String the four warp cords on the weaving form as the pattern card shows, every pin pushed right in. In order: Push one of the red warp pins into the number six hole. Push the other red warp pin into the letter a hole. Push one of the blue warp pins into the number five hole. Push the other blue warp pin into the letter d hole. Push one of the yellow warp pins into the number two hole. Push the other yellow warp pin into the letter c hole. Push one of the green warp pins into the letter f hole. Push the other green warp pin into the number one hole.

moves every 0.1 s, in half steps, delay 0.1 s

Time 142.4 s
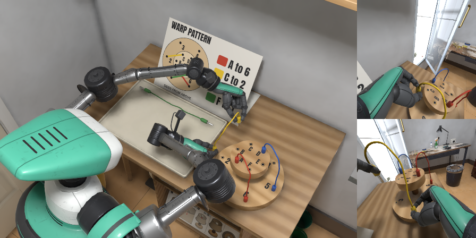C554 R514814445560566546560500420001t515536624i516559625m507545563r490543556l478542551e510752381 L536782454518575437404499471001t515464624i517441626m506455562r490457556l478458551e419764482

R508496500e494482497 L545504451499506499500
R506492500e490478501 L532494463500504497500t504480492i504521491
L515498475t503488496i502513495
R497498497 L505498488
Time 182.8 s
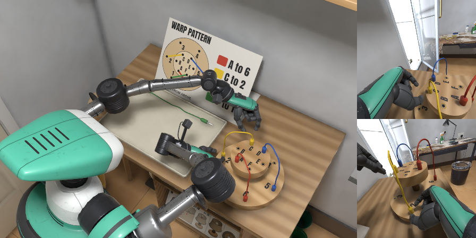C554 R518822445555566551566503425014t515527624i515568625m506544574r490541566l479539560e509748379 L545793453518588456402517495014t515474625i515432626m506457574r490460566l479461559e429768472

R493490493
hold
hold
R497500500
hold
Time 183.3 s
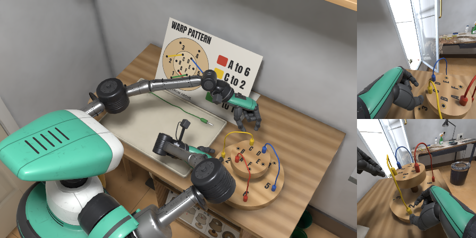C554 R517820443555566551566503425014t515527624i515568625m506544574r490541566l479539560e509746378 L545793453518588456402517495014t515474625i515432626m506457574r490460566l479461559e429768472

L499496501
L496492504501498501500
R497498500499498499500t500501500i500499500 L495488510
R496498498497498500500t501508499i501492499m500500498r500500499l500500499 L492484515501498501500
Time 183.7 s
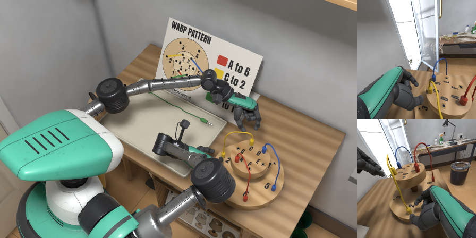C554 R516820443555566551566503425014t515527624i515568625m506544574r490541566l479539560e509746378 L545792453517588456402517494014t515474625i515432626m506457574r490460566l479461559e429768472

R493498498497498500500t500502500i500498500m500500499r500500501l501500500 L488482519501496501500
R492496500497498500500t501508498i501492498m500500498r500500499l500500499 L482480522501496501500e481480520
R491494502496496498500t499495501i499504501m500500501r500500501l500500501 L476482524503494503500
R494494503494496500500i499504501 L473486530504492504500
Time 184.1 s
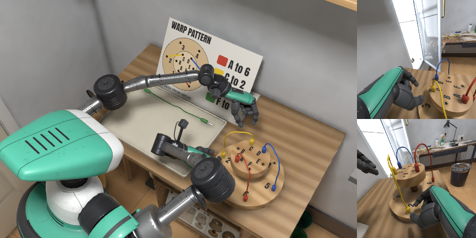C554 R515820443555567551567501426007t516532623i516563625m506544573r490541566l479539559e509746379 L542789457517589458402516492014t515474625i515432626m506457574r490460566l479461559e427765475

R494492505492494500500t499494501 L467488529507492505500i500501500
R493492507489490499500e491488505 L462492529507488507500
R492490510486488499500 L457492533507484507500
R492488510483488499500 L454490539508484509500
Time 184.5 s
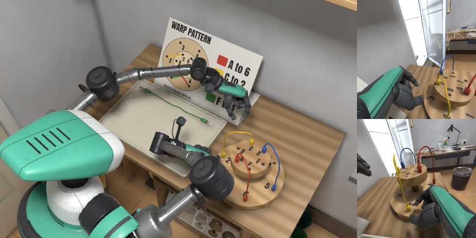C554 R514819444553569549571497429014t515527624i515566625m506544574r490541566l479539560e508745379 L536787463517591462402513486014t515474625i515433626m506457574r490460566l479461559e420761481

R491488511483488499500 L451494541508486509500
R491488514485488498500 L448496541508486509500
R489488515486488499500t501501500 L445498541508484509500t500499500
R489488515486488499500 L444494542511484509500e452472519
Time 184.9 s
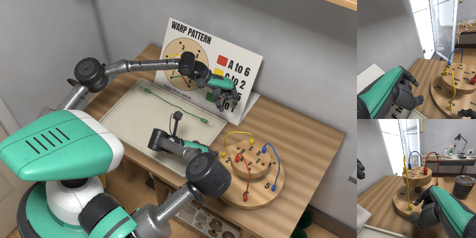C554 R512817446549575545577488437014t515527624i515567626m506544574r490541566l479539560e506742381 L525785472516594470404508475014t515474625i515433626m506457574r490460566l479461559e410756487

R489490515485486498500 L443492544511484509500
R489492515485486498500 L441492545508484509500
R489494518483486499500i500499500 L441498548508484509500i500501500
R491496519477484499500 L442504549508486509500e454486512
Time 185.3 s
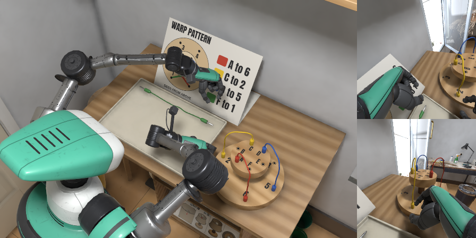C554 R509815449546579541582480446013t515528624i515567626m506544574r490541566l479539560e504740382 L513784482513597478407505464013t515473625i515433626m506457574r490460566l479461559e400752491

R490498522475480499500 L441506548508486509500
R490498522472478499500 L441506548508484509500
R492496526472476499500 L441508551508484509500
R493496531472476499500 L442512552508484509500
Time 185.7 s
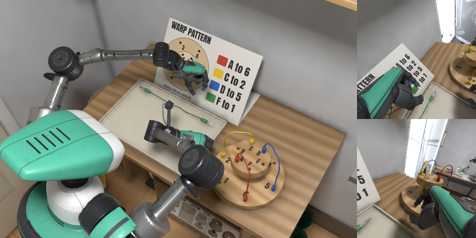C554 R507815454541585532588471462012t515528624i515566626m506544574r490541566l479539560e501739385 L501786493510598485412502453012t515473625i515434626m506457574r490460566l479461559e389750494

R494498535472476499500 L441516551508484509500e454496506
R497498538470476497500 L437518549508486509500
R497500538470476497500e493514519 L434520546508486509500
R495500539472476499500 L434526546508484509500
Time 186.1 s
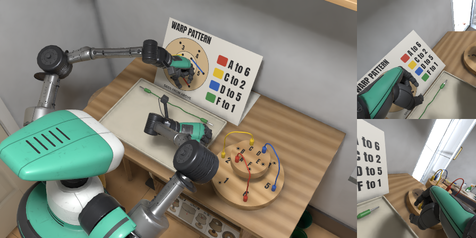C554 R506814460538591519592465485012t515528624i515566626m506544574r490541566l479539560e498739389 L488789504506600492417500444012t515473625i515434626m506457574r490460566l479461559e379750495

R498500540472476499500 L437524546509484510500
R499496538472476499500e492512518 L438518548508484509500e460502501
R498498537472476499500t500501500i500498499 L440516546508486509500t500499500i500501500
R498500534473476497500t500505499i501493498m500500499r500500498l500500498 L444518545508486509500
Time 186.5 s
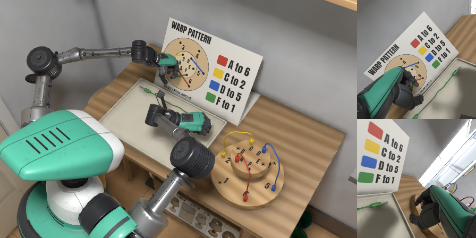C554 R506815468537593505592463510012t515528624i515566626m506544574r490541566l479539560e496742393 L474794514500600498425499434012t515473625i515434626m506457574r490460566l479461559e370752496

R497504535473476497500t500501500i500499500m500499500r500499500l500500499e489518521 L443526544507486507500
R495504539473476497500t500504499i500496499m500500499r500500499e495530521 L441526548505488506500e459516499
R494510541472478499500t499498501i499504501m500500501r500500501 L442530552505490506500
R495510539473478497500e487530528 L445530552505492506500
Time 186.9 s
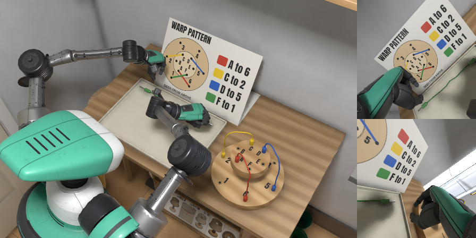C554 R505815476538592492588466533007t516530624i516562625m506543574r490540566l478539559e494746398 L461799524495600503432498427011t515472625i515434626m506457574r490460566l479461559e361755496

R492518539473476497500e489540526 L444544551505492506500
R494520541473476497500t500499500e489546526 L445546552505492506500e468520497
R498518540472478499500e486546526 L451544550504490504500
R498520534472478499500e485542522 L455538543506490503500
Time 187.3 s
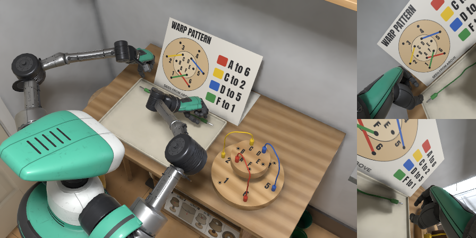C554 R504818484542589480581474553011t515528624i515565625m506544574r490540566l478539559e491754404 L449808536491599506436499423011t515472625i515434626m506457574r490460566l479461559e354760496

R500526530473476497500e486546521 L462534532505490506500
R503520527475476499500e488540516 L470518524507492505500
R503522521475478499500e488540514 L481512515506492503500
R503526516477480499500e489540512 L491510505503494503500
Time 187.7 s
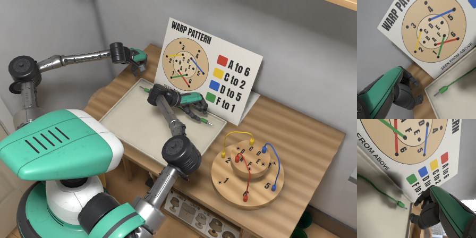C554 R504822491547583469570486570011t515528624i515565625m506544575r490540566l478539559e487763408 L441814544487599509442500419011t515472625i515434626m506457574r490460566l479461559e350762495

R505522514482484498500
R508520512485486498500e493526507
R505518506489490499500 L499500499
R506514503493492498500e501522501
